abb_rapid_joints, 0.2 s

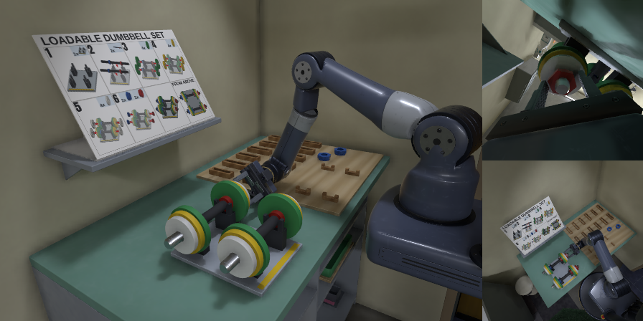R joints 14 77 77 78 95 -24, 511 103 84, 1 100 0, -65 1 -76, 61. Torso joints 550. Base. Camera 28 791 517, 53 -76 -37, -83 -56 -3
MoveAbsJ [14.0,77.4,76.9,77.9,95.1,-23.8], vmax, fine, tool0;
g_MoveTo 61.3;
Set_torso [550.5];
Set_base [0.0,0.0,0.0];

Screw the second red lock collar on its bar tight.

MoveAbsJ [13.9,77.5,76.8,78.0,95.2,-23.9], vmax, fine, tool0;
g_MoveTo 21.3;
Set_base [0.0,-0.1,0.0];
